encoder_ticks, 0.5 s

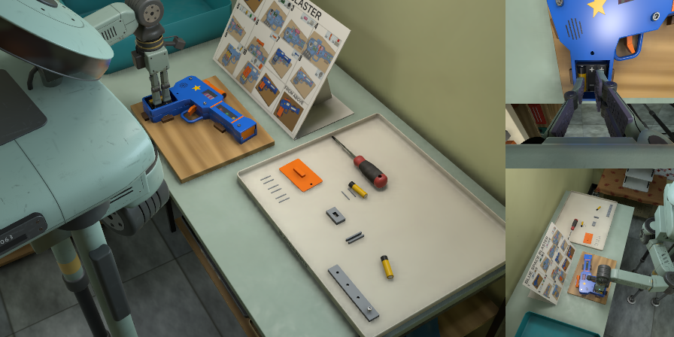R joints -108 101 78 108 76 98 8, 505 371 75, 0 0 -100, -16 -99 0, 18. Torso joints 554. Base. Camera -41 -734 1004, 43 56 -71, 78 -62 -3
816,3192,2941,3276,2918,3157,2135,18,554,0,0,2048

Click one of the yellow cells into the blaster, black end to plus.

817,3186,2952,3279,2928,3151,2134,18,554,0,0,2048
